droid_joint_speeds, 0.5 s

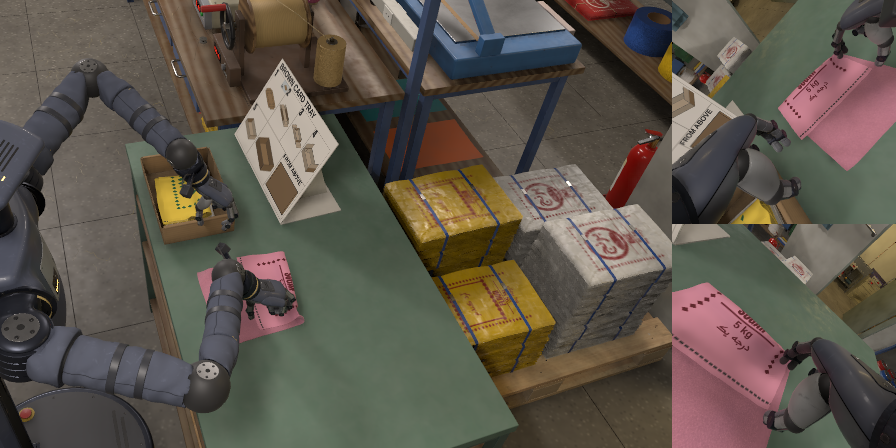R joints 83 30 -97 101 45 -69 77, 582 -67 894, 0 0 -100, 100 7 0, 68, tips 15 5 124, 24 89 125, 6 88 126, -10 40 66, -21 39 60. L joints 110 52 -115 116 77 -58 55, 506 183 972, -18 0 -98, -96 24 17, 45, tips 15 -17 124, 24 -77 125, 7 -77 125, -10 -41 66, -22 -39 59. Torso joints 679. Base. Camera 245 -1033 2270, 31 62 -72, 93 -34 11

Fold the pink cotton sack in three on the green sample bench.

[-0.13, -0.07, -0.04, -0.11, -0.16, 0.05, 0.08, 0.29, 0.000, 0.000, 0.000, 0.000, 0.000, 0.000, 0.000, 0.000, 0.000, 0.000, 0.000, 0.000, 0.000, 0.000, 0.000, 0.00, 0.00, 0.00, 0.00, 0.00, 0.00, 0.00, 0.53, 0.000, 0.000, 0.000, 0.000, 0.000, 0.000, 0.000, 0.000, 0.000, 0.000, 0.000, 0.000, 0.000, 0.000, 0.000, 0.001, 0.000, 0.000, 0.000]
